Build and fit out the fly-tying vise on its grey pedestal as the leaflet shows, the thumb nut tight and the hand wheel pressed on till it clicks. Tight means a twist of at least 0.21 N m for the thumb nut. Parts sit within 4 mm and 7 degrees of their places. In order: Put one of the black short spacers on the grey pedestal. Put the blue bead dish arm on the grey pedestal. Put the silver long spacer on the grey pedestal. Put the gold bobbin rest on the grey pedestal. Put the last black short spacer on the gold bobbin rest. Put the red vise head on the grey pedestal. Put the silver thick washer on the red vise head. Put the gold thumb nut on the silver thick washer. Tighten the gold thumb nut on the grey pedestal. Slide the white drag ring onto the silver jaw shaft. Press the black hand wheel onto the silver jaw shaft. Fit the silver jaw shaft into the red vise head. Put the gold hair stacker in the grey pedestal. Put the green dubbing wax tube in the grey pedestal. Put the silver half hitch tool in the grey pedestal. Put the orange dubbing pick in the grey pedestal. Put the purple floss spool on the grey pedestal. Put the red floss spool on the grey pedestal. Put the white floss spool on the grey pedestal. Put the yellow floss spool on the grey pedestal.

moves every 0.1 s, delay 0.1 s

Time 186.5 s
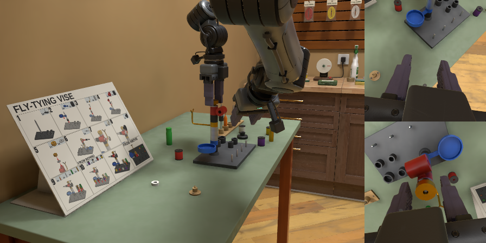C514 R525559542499600501442500418046e560474603 L540559481483564575598501522041e524487363

R500500500500470500500
R500500499499470500500
R500500500499476500500
R500500501500488500500
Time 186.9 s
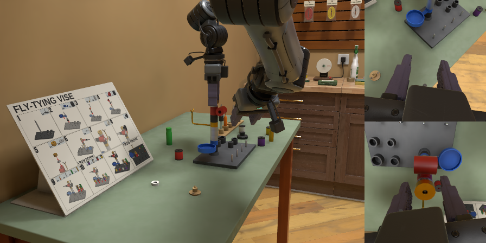C514 R525559542499600500484500401046e560472604 L540559481483564575598501522041e524487363

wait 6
R500500500500500500497
hold
hold
hold
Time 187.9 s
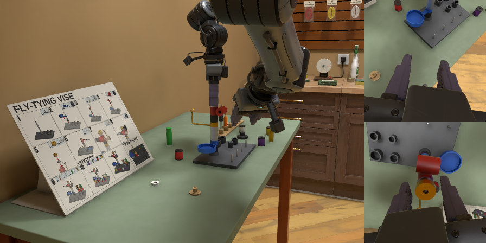C514 R525559542499600500489500401046e560472604 L540559481483564575598501522041e524487363

hold
R500500500500500500497
hold
R500500500500500500497
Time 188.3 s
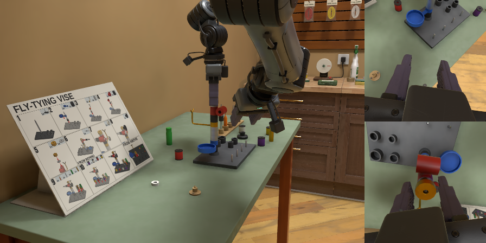C514 R525559542499600500489500401040e560472604 L540559481483564575598501522041e524487363

hold
R500500500500500500497
hold
R500500500500500500497
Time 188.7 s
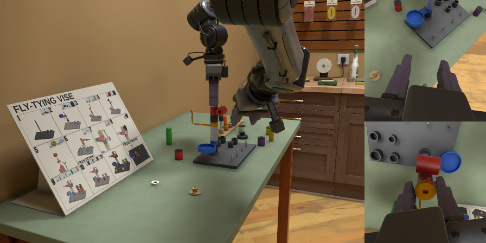C514 R525559542499600500489500401034e560472604 L540559481483564575598501522041e524487363

hold
R500500500500500500497
hold
R500500500500500500497
hold
R500500500500500500497
hold
R500500500500500500497
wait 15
R500500500500507500500
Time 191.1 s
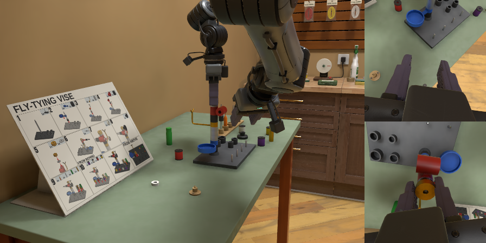C514 R525559542499600500489500401030e560472604 L540559481483564575598501522041e524487363

R500500500500523500500
R500500500500535500500
R500500500500539500500
R500500500500539500500
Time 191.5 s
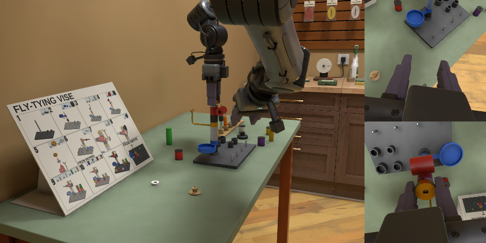C514 R525559542499600500453500412030e560473604 L540559481483564575598501522041e524487363

R500500500500538500500
R500500500500539500500
R500500500500539500500
R500500500500539500500
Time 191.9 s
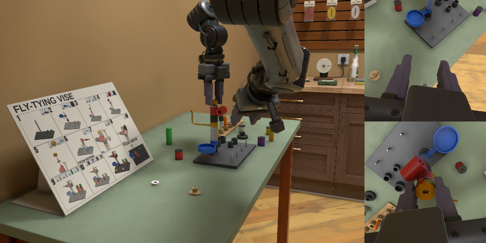C514 R526559543499600501411500453030e562475603 L540559481483564575598501522041e524487363

R500500500500539500500
R500500500500539500500
R500500500500539500500
R500500500500539500500
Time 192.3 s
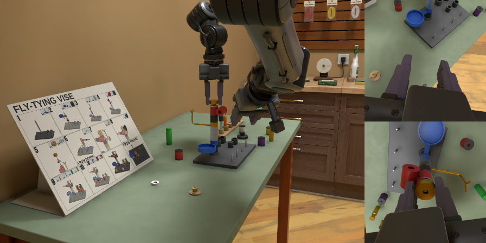C514 R526559543500600501401500512030e563477602 L540559481483564575598501522041e524487363

R500500500500539500500
R500500500500539500500
R500500500500539500500
R500500500500539500500
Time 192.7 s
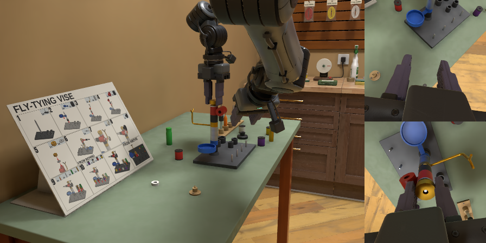C514 R526559542501600501425500566030e564479602 L540559481483564575598501522041e524487363

R500500500500538500500
R500500500500539500500
R500500500500539500500
R500500500500539500500
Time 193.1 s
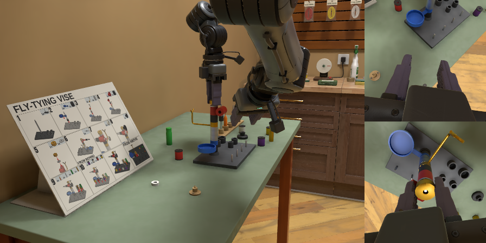C514 R527559542501600500475500597030e564479602 L540559481483564575598501522041e524487363

R500500500500531500500
R500500500500515500500
R500500500500504500500
hold
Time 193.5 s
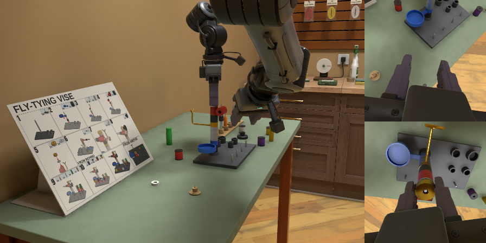C514 R527559542501600500510500599030e564479602 L540559481483564575598501522041e524487363

hold
R500500500500500500516
hold
hold
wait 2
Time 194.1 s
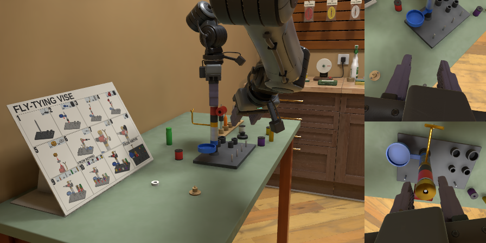C514 R527559542501600500510500599045e564479602 L540559481483564575598501522041e524487363

hold
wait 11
R500500500500494500500
R500500500500482500500
R500500500500473500500
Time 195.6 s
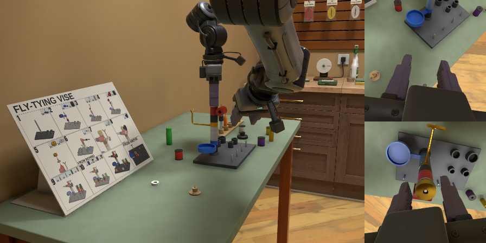C514 R527559542501600500503500600046e564479602 L540559481483564575598501522041e524487363

R500500500500470500500
R500500500500470500500
R500500500500470500500
R500500500500470500500
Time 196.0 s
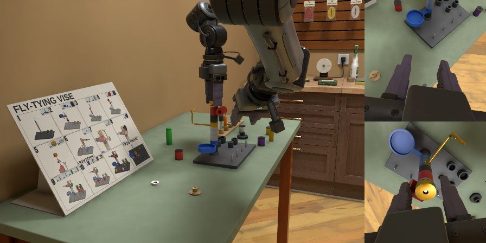C514 R527559542501600501458500591046e563478602 L540559481483564575598501522041e524487363

R500500500500470500500
R500500500500470500500
R500500501500470500500
R500500501500470500500
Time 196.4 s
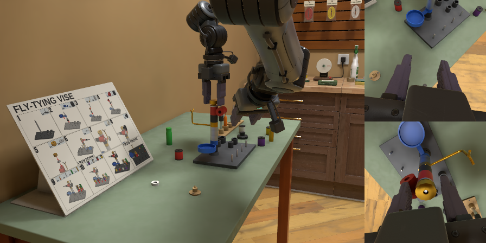C514 R526559542501600501422500563046e563477602 L540559481483564575598501522041e524487363

R500500500500470500500
R499500500500470500500
R499500500500470500500
R500500500500470500500
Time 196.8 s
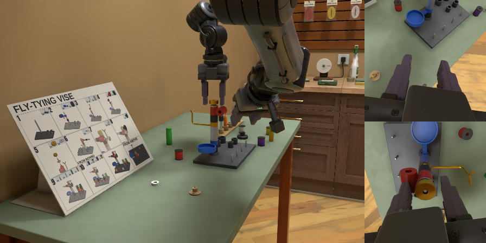C514 R526559543500600501402500521046e562476603 L540559481483564575598501522041e524487363

R501500500500470500500
R500500500500470500500
R500500500500470500500
R500500500500470500500
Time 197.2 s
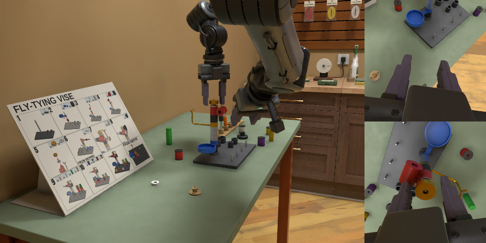C514 R526559543500600501403500475046e561475603 L540559481483564575598501522041e524487363

R500500500500470500500
R500499500500470500500
R500499500500470500500
R500500500500470500500
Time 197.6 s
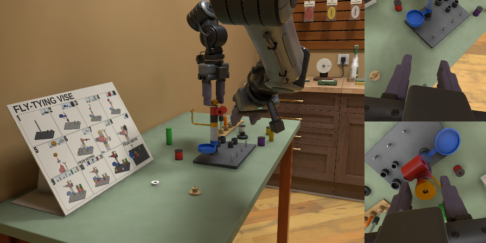C514 R525559543499600501425500434046e561474603 L540559481483564575598501522041e524487363

R500500500500470500500
R500500500500470500500
R500500499500470500500
R500500499499470500500
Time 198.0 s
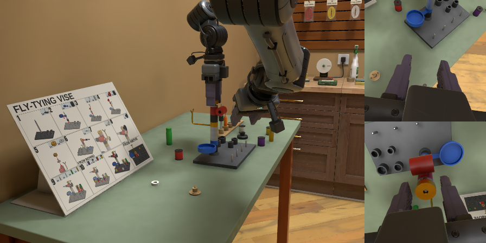C514 R525559542499600501462500407046e560473604 L540559481483564575598501522041e524487363

R501500500499476500500
R501500501500488500500
hold
hold
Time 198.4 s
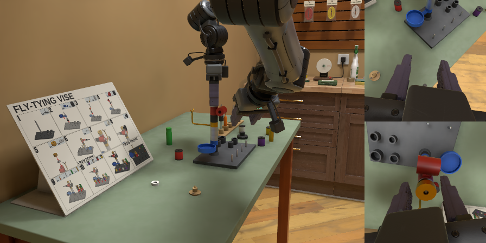C514 R525559542499600500490500401046e560472604 L540559481483564575598501522041e524487363

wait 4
R500500500500500500497
hold
hold
hold
R500500500500500500497
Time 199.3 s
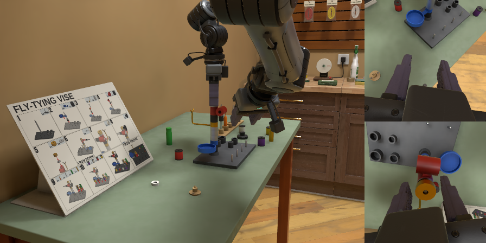C514 R525559542499600500490500401042e560472604 L540559481483564575598501522041e524487363

hold
R500500500500500500497
hold
R500500500500500500497
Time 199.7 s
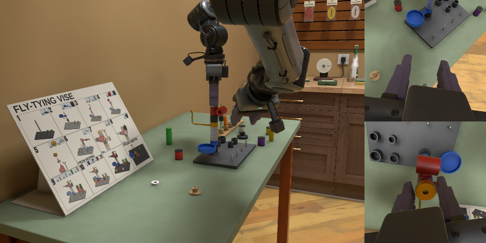C514 R525559542499600500490500401036e560472604 L540559481483564575598501522041e524487363

hold
R500500500500500500497
hold
R500500500500500500497
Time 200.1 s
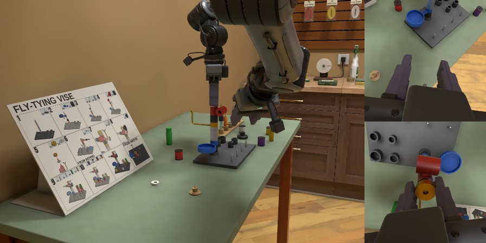C514 R525559542499600500490500401030e560472604 L540559481483564575598501522041e524487363

hold
R500500500500500500497
R500500500500500500497
R500500500500500500497
hold
R500500500500500500497
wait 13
R499500500500507500500
R499500500500523500500
R499500500500535500500
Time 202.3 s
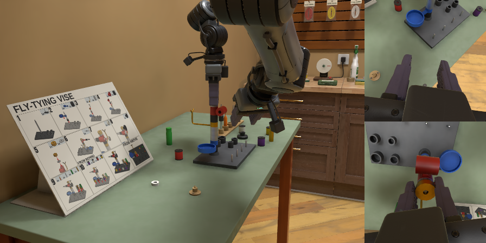C514 R525559542499600500480500402030e560472604 L540559481483564575598501522041e524487363

R500500500500539500500
R500500500500539500500
R500500500500539500500
R500500500500539500500
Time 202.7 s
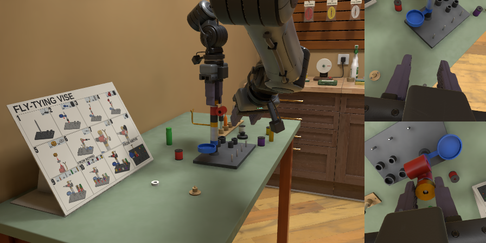C514 R525559542499600500429500430030e561474603 L540559481483564575598501522041e524487363

R500500500500539500500
R500500500500538500500
R500500500500538500500
R500500500500539500500
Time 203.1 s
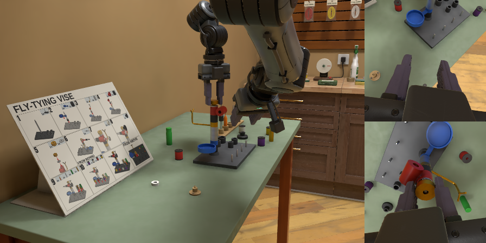C514 R526559543500600501402500481030e562476603 L540559481483564575598501522041e524487363

R500500500500539500500
R500500500500539500500
R500500500500539500500
R500500500500539500500
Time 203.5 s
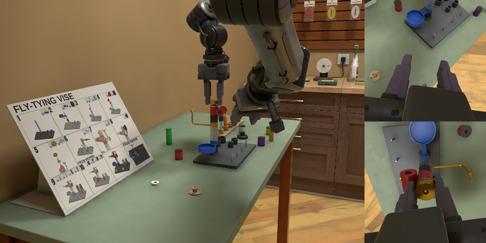C514 R526559542500600501408500540030e564478602 L540559481483564575598501522041e524487363

R500500500500539500500
R500500500500539500500
R500500500500539500500
R500500500500538500500
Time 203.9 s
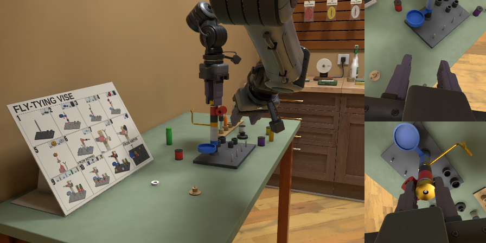C514 R526559542501600501447500585030e564479601 L540559481483564575598501522041e524487363

R500500500500538500500
R500500500500539500500
R500500500500532500500
R500500500500516500500
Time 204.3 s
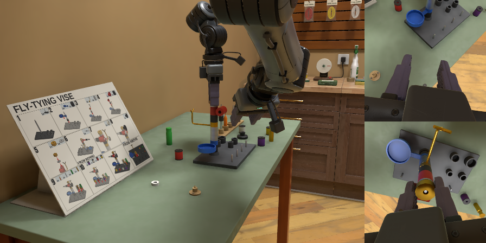C514 R526559542501600500502500600030e564479601 L540559481483564575598501522041e524487363

hold
hold
R500500500500500500516e497495502
hold
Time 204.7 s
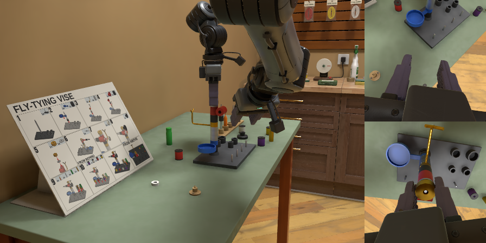C514 R526559542501600500511500599030e564479601 L540559481483564575598501522041e524487363

hold
hold
hold
hold
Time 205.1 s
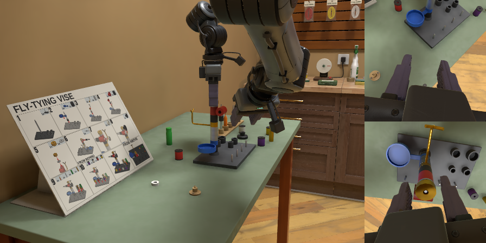C514 R526559542501600500511500599046e563478602 L540559481483564575598501522041e524487363

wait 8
R500500500500500500497
hold
hold
hold
R500500500500500500497
hold
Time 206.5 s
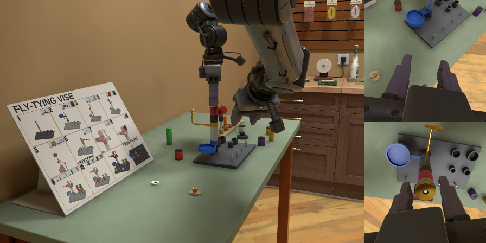C514 R526559542501600500511500599040e563478602 L540559481483564575598501522041e524487363

R500500500500500500497
hold
R500500500500500500497
hold
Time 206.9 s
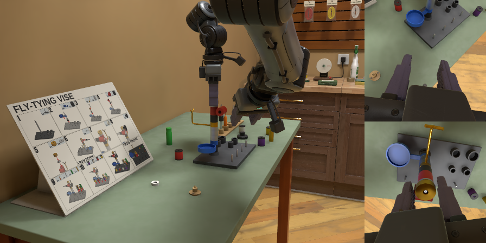C514 R526559542501600500511500599034e563478602 L540559481483564575598501522041e524487363

R500500500500500500497
hold
R500500500500500500497
hold
R500500500500500500497
R500500500500500500497
R500500500500500500497
hold
R500500500500500500497
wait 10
R500500500500500500516
hold
hold
hold
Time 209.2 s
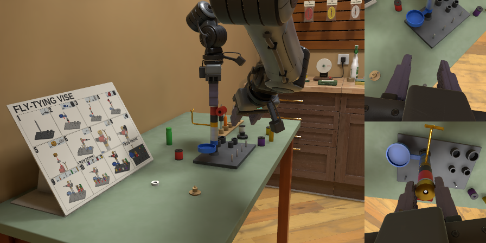C514 R526559542501600500511500599030e563478602 L540559481483564575598501522041e524487363

hold
hold
hold
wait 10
R500500500500494500500
